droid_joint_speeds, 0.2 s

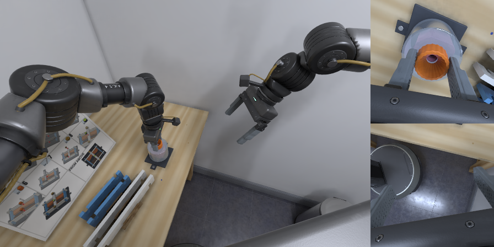R joints 108 63 -107 126 -56 16 74, 435 -263 280, 6 50 -87, 99 -11 0, 110. L joints 90 -9 -120 64 -63 12 52, 558 -10 97, 1 0 -100, -91 41 0, 43. Torso joints 806. Base. Head -14 49. Camera 125 -20 699, 64 -16 -75, -25 -97 0

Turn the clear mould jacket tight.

[0.00, 0.00, 0.00, 0.00, 0.00, 0.00, 0.00, 0.00, 0.01, -0.02, -0.03, -0.02, 0.02, 0.03, -0.12, 0.70, 0.000, 0.000, 0.000, 0.00, 0.00, 0.00]
